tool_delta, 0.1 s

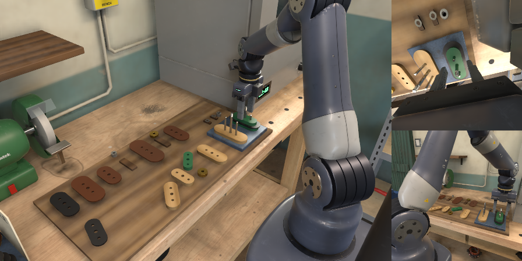R 167 578 925, 0 100 0, 65 0 76, 49. Base. Camera 1536, 0 58 82, 100 0 0

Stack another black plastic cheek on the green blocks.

R503490460500500500507 B500500500
